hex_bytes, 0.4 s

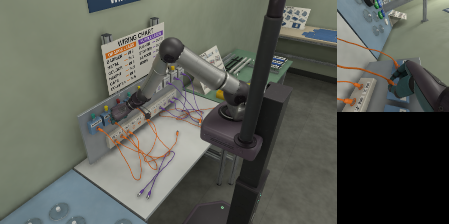R -290 814 1058, -46 81 37, -71 -8 -70, 2, tips 13 35 124, 16 59 125, 7 45 63, -10 43 56, -22 42 51. Base. Camera 1055, 0 58 82, 100 0 0

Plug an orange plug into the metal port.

7D77F88227FD8E37D3FFF800800800800800800800800800800800800800800800800800800
